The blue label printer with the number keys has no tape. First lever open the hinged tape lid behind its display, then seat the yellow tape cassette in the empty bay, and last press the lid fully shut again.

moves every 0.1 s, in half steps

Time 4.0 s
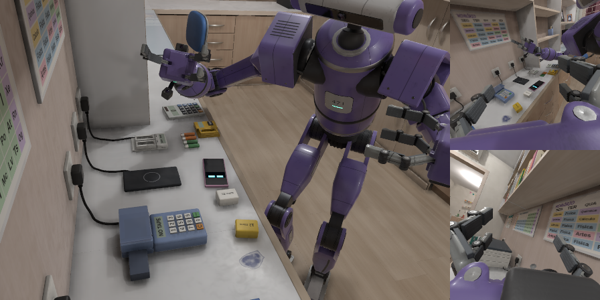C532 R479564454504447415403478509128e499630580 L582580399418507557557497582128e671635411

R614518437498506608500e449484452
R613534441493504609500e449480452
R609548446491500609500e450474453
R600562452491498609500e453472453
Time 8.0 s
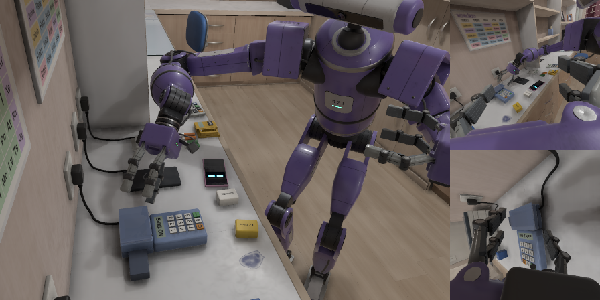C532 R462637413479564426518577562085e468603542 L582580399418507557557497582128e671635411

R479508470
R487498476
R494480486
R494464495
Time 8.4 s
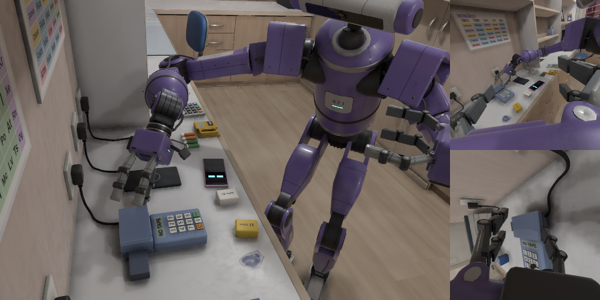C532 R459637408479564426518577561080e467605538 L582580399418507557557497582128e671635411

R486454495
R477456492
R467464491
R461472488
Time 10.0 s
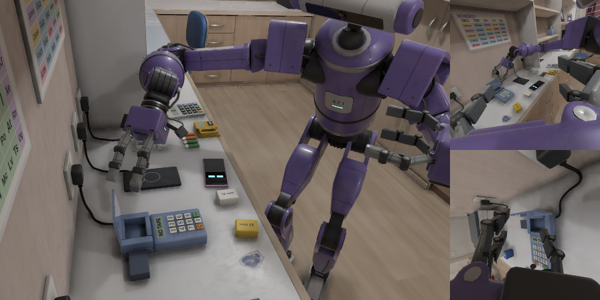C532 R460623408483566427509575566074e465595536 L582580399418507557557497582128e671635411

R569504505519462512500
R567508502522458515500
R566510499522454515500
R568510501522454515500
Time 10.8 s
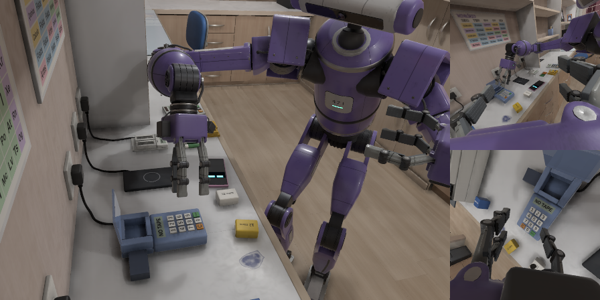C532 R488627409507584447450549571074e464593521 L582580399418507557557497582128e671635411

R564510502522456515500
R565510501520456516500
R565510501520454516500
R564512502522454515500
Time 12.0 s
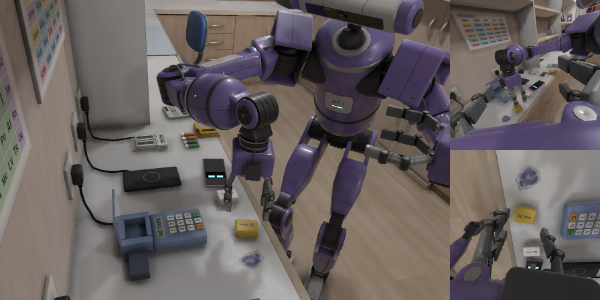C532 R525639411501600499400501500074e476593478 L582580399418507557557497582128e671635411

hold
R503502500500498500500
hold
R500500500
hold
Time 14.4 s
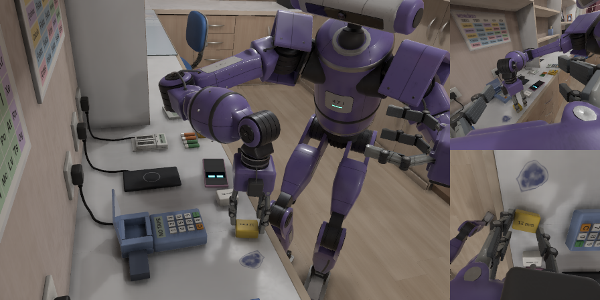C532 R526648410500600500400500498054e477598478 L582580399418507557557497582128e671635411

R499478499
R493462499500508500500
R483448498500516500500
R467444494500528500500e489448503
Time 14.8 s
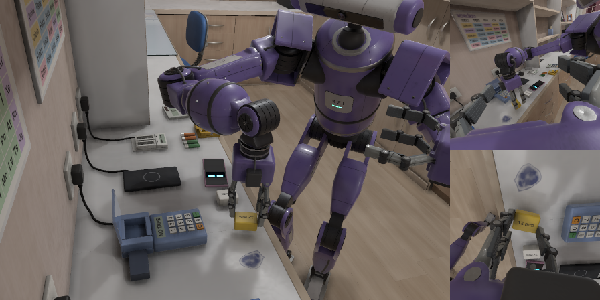C532 R524640410500600500400500504054e476594478 L582580399418507557557497582128e671635411

R450448489500540500500e486442509
R436462486500548500500
R427478484500552500500
R420492483500552500500
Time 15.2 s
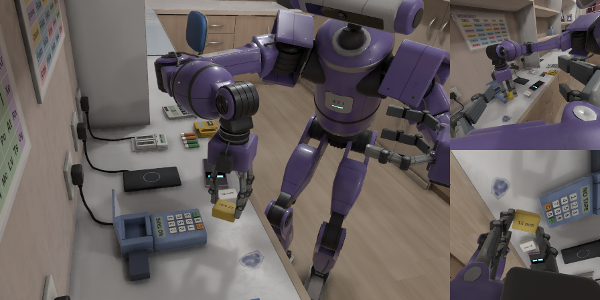C532 R511632407500600500408500539054e473585481 L582580399418507557557497582128e671635411

R417500483500552500500
R416504484500552500500
R415504483500552503500
R415502483500554503500
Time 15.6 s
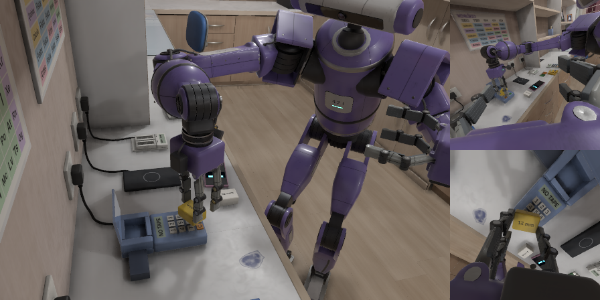C532 R495632404501600501427500568054e472584483 L582580399418507557557497582128e671635411

R417502483499552501500
R420502483499550501500
R427502484499544501500
R449502487499532501500
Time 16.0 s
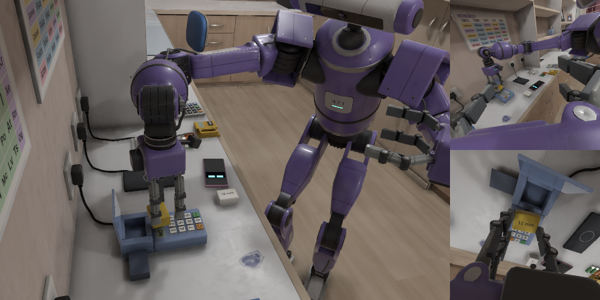C532 R475633399501600501463500593054e472584482 L582580399418507557557497582128e671635411

R469502492500520503500
R484500496500510503500
R494500497499504501500
hold
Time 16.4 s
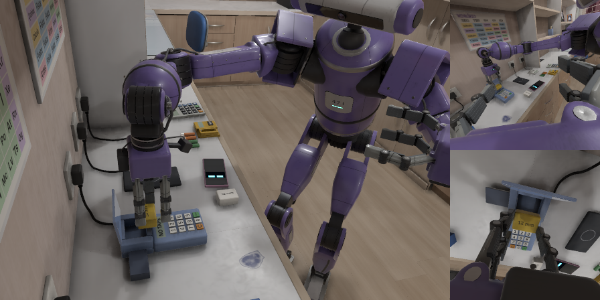C532 R470633398500600500473500596054e473583482 L582580399418507557557497582128e671635411

hold
hold
R493502499
R484504496
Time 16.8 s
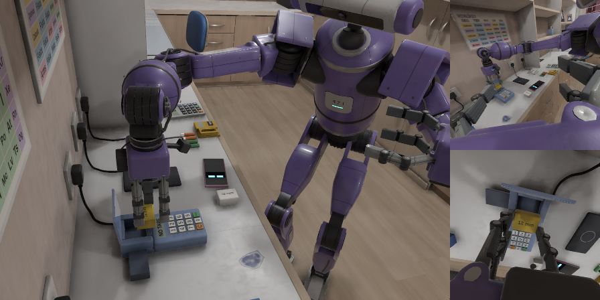C532 R469633398500600500473500596054e473583482 L582580399418507557557497582128e671635411

R476506494
R470508491500498500500
R477508492
R489508498
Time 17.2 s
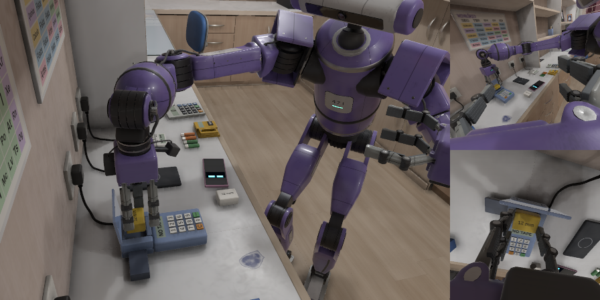C532 R464635397501600500472500596054e474584479 L582580399418507557557497582128e671635411

R496514499
R497522500
R500524500
R500524500
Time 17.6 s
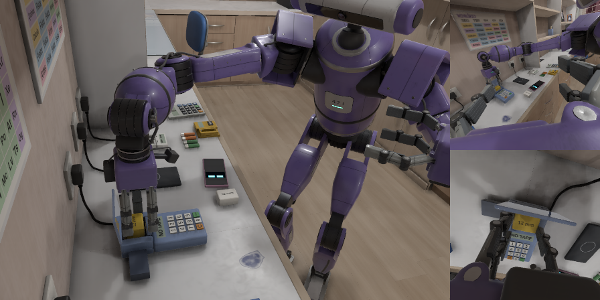C532 R463640397500600500472500596054e474585480 L582580399418507557557497582128e671635411

R503518500
R500512500
R500506500
hold
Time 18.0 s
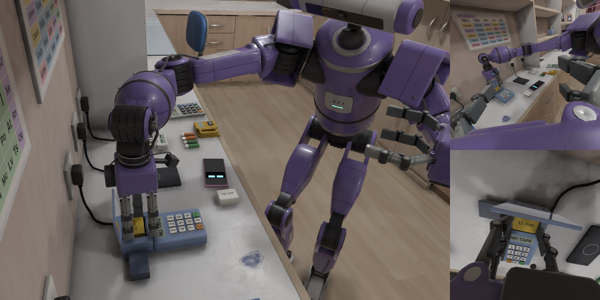C532 R464642397500600500472500596054e474587480 L582580399418507557557497582128e671635411

hold
hold
R500500500500500500515
R500500500500500500511
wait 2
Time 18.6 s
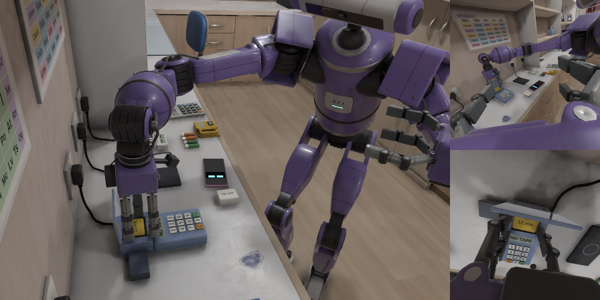C532 R464642397500600500472500596066e474587480 L582580399418507557557497582128e671635411

hold
hold
R500496500
R500488500
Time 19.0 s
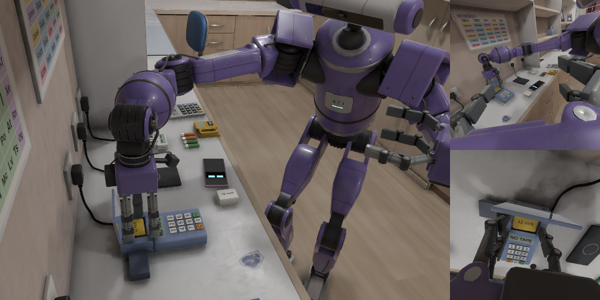C532 R464641397500600500472500596066e474587480 L582580399418507557557497582128e671635411

R500474500497500503500
R501462499490500507500
R501456499482500513500
R500454500471500519500
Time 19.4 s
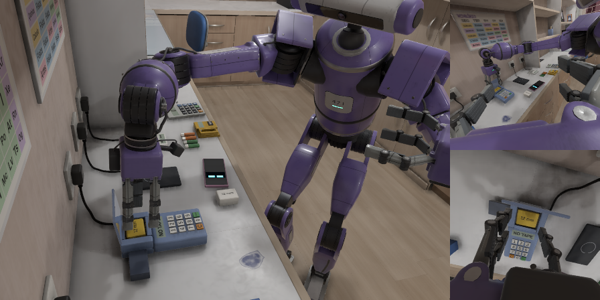C532 R464633396492599490472508596065e471584484 L582580399418507557557497582128e671635411

R499454499463500525500
R493456496460500528500
R484462493460500528500
R474466489460500528500
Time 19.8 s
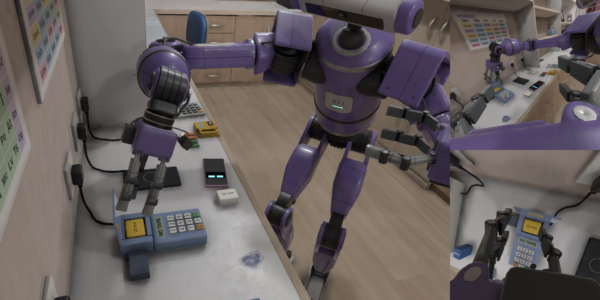C532 R461623395471587460468530590065e466581500 L582580399418507557557497582128e671635411

R467470488460500528500
R467474488461498527500
R471480490468498522500
R480486492478500515500
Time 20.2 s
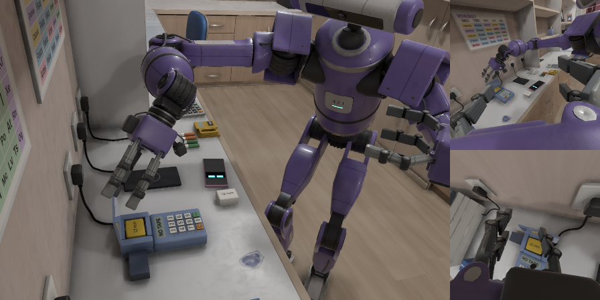C532 R455618393457567439460546579065e464581512 L582580399418507557557497582128e671635411

R490492496487500507500
hold
R499500501
hold
hold
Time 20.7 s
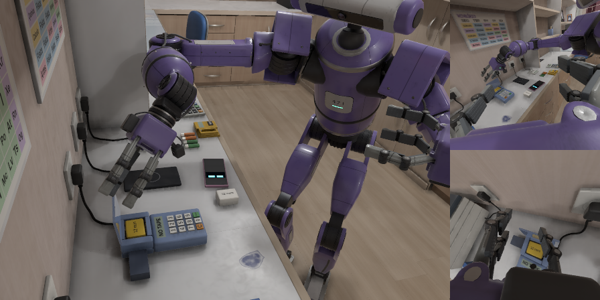C532 R454617392456564437459548578065e463582514 L582580399418507557557497582128e671635411

R484500496
R467500491
R454506487
R452514487
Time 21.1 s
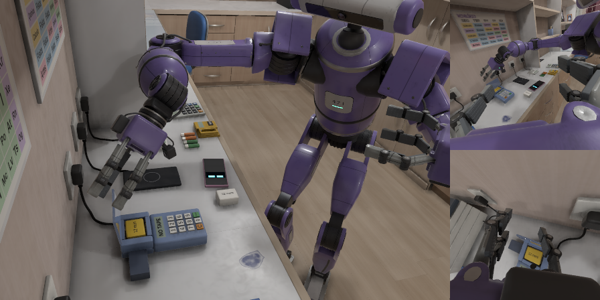C532 R447618391456564437459548578065e464582513 L582580399418507557557497582128e671635411

R467526491499500501500
R490536496
R511532502
R529516508
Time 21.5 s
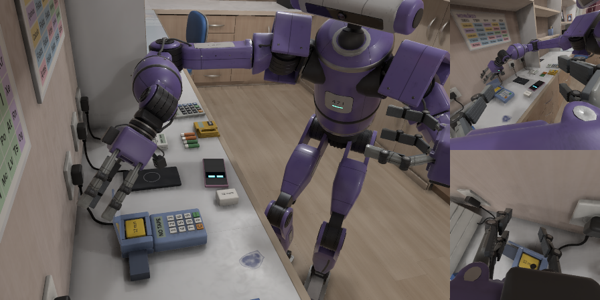C532 R444624390456564437459548577065e464585512 L582580399418507557557497582128e671635411

R543502513
R551492515
R554494515
R556504514
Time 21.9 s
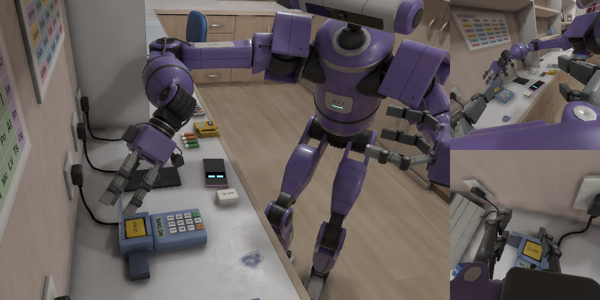C532 R455624393455563437459548577065e464585514 L582580399418507557557497582128e671635411

R553514514
R550524514
R543534510
R534538507
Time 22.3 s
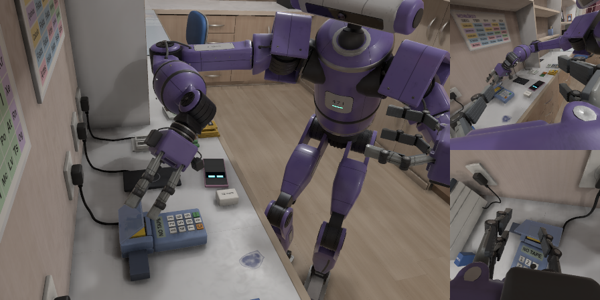C532 R466629396455563437459548577065e464588514 L582580399418507557557497582128e671635411

R523536505e500510500
R513532504
R506522503
R503514500
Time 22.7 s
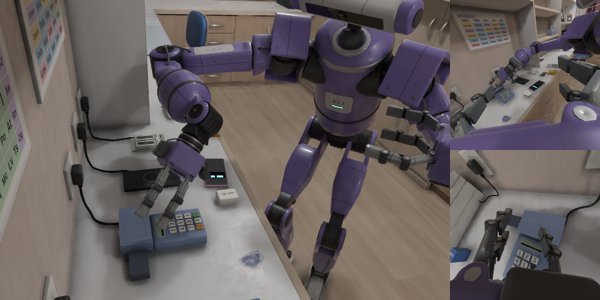C532 R469635397455563437459548577065e464590513 L582580399418507557557497582128e671635411

R500506500
hold
hold
hold
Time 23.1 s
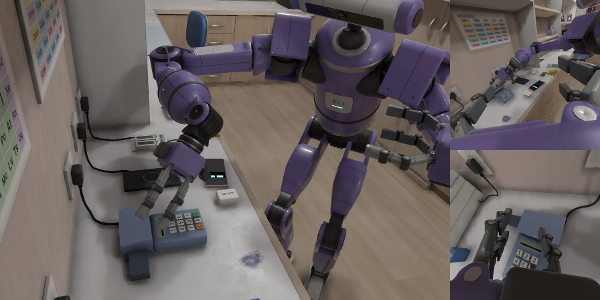C532 R469636397455563437459548577065e464591513 L582580399418507557557497582128e671635411

R501492501
R506478505
R509454511
R515436519
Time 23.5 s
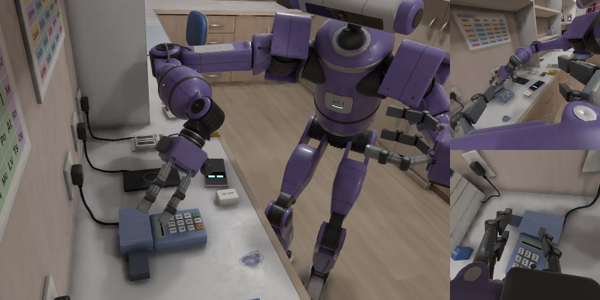C532 R471631398455563437459548577065e464588514 L582580399418507557557497582128e671635411

R518422528
R524416533
R525416535
R524422533
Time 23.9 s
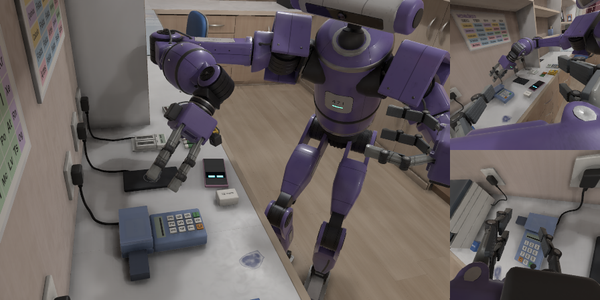C532 R476613405456563437459548577065e463578519 L582580399418507557557497582128e671635411

R516442526
R512464517
R504482507
R501494501
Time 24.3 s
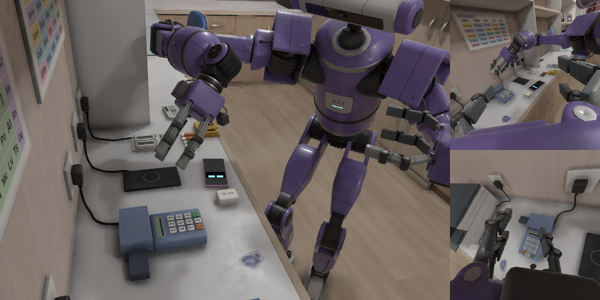C532 R478604409456563437459548577065e463574521 L582580399418507557557497582128e671635411

hold
hold
hold
hold
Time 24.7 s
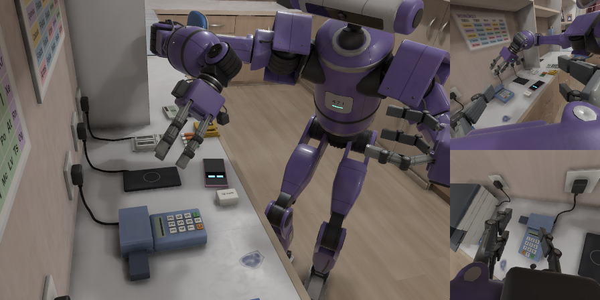C532 R478604410456564437459548577065e463574521 L582580399418507557557497582128e671635411

hold
hold
hold
hold
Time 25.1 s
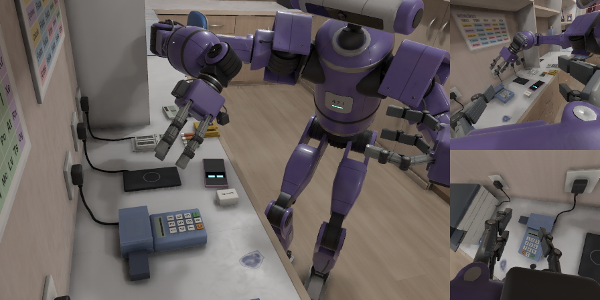C532 R478604409455564437459548577065e463574521 L582580399418507557557497582128e671635411

done
